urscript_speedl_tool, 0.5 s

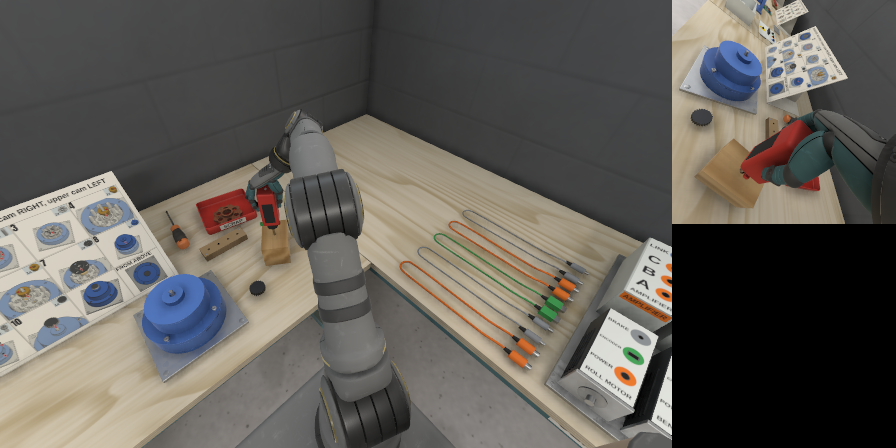R -170 489 550, 0 100 0, -99 0 -12, 36, tips 13 14 105, 21 62 105, 5 62 105. Base. Camera 670, 0 71 70, 100 0 0

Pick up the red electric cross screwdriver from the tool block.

speedl(in_tool([0.009, 0.008, -0.128, 0.00, 0.00, -0.02]), a=5)
rq_move(189)
set_thumb([0.000, 0.000, 0.000])
set_index([0.000, 0.000, 0.000])
set_middle([0.000, 0.000, 0.000])
set_base([0.000, 0.000, 0.000])
